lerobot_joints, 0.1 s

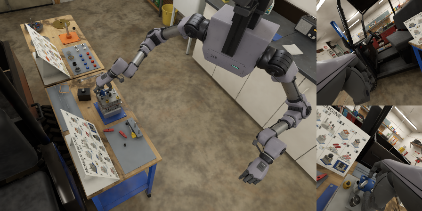R joints -18 51 100 13 -48 58, 431 -574 189, 11 -5 -99, 84 -53 12, 23, tips 15 21 108, 23 73 110, 5 45 64, -12 42 57, -28 39 52. L joints -25 41 123 23 -36 23, 435 359 236, 32 -14 -94, -94 9 -34, 0, tips 21 -44 80, 20 -47 125, 5 -44 74, -11 -40 66, -27 -37 60. Torso joints 636. Base. Camera 1035 166 1256, -55 -30 -78, -57 81 9
{"right_j1.pos": -18.2, "right_j2.pos": 51.2, "right_j3.pos": 100.2, "right_j4.pos": 12.8, "right_j5.pos": -48.1, "right_j6.pos": 57.9, "right_grip.pos": 24, "right_thumb_x.pos": 15.2, "right_thumb_y.pos": 21.4, "right_thumb_z.pos": 108.2, "right_index_x.pos": 23.3, "right_index_y.pos": 73.3, "right_index_z.pos": 110.3, "right_middle_x.pos": 5.0, "right_middle_y.pos": 45.0, "right_middle_z.pos": 64.0, "right_ring_x.pos": -11.7, "right_ring_y.pos": 41.8, "right_ring_z.pos": 57.0, "right_little_x.pos": -27.6, "right_little_y.pos": 39.3, "right_little_z.pos": 51.7, "left_j1.pos": -24.5, "left_j2.pos": 41.2, "left_j3.pos": 123.3, "left_j4.pos": 23.1, "left_j5.pos": -35.7, "left_j6.pos": 23.4, "left_grip.pos": 0, "left_thumb_x.pos": 21.1, "left_thumb_y.pos": -44.3, "left_thumb_z.pos": 80.3, "left_index_x.pos": 20.4, "left_index_y.pos": -47.4, "left_index_z.pos": 124.6, "left_middle_x.pos": 5.0, "left_middle_y.pos": -43.5, "left_middle_z.pos": 74.1, "left_ring_x.pos": -11.3, "left_ring_y.pos": -40.2, "left_ring_z.pos": 66.1, "left_little_x.pos": -26.9, "left_little_y.pos": -37.2, "left_little_z.pos": 59.9, "t1.pos": 635.8, "forward.pos": 0.0, "left.pos": 0.0, "turn_left.pos": 0.0}

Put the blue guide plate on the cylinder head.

{"right_j1.pos": -17.8, "right_j2.pos": 50.6, "right_j3.pos": 99.6, "right_j4.pos": 12.7, "right_j5.pos": -47.8, "right_j6.pos": 57.2, "right_grip.pos": 18, "right_thumb_x.pos": 15.5, "right_thumb_y.pos": 24.6, "right_thumb_z.pos": 107.6, "right_index_x.pos": 22.3, "right_index_y.pos": 68.5, "right_index_z.pos": 108.5, "right_middle_x.pos": 5.0, "right_middle_y.pos": 45.0, "right_middle_z.pos": 63.9, "right_ring_x.pos": -11.5, "right_ring_y.pos": 41.8, "right_ring_z.pos": 56.9, "right_little_x.pos": -27.4, "right_little_y.pos": 39.4, "right_little_z.pos": 52.1, "left_j1.pos": -24.5, "left_j2.pos": 41.2, "left_j3.pos": 123.3, "left_j4.pos": 23.1, "left_j5.pos": -35.8, "left_j6.pos": 23.4, "left_grip.pos": 0, "left_thumb_x.pos": 21.1, "left_thumb_y.pos": -44.8, "left_thumb_z.pos": 80.7, "left_index_x.pos": 20.5, "left_index_y.pos": -47.3, "left_index_z.pos": 125.0, "left_middle_x.pos": 5.0, "left_middle_y.pos": -43.5, "left_middle_z.pos": 74.0, "left_ring_x.pos": -11.3, "left_ring_y.pos": -40.2, "left_ring_z.pos": 66.0, "left_little_x.pos": -27.0, "left_little_y.pos": -37.2, "left_little_z.pos": 59.8, "t1.pos": 635.8, "forward.pos": 0.0, "left.pos": 0.0, "turn_left.pos": 0.0}
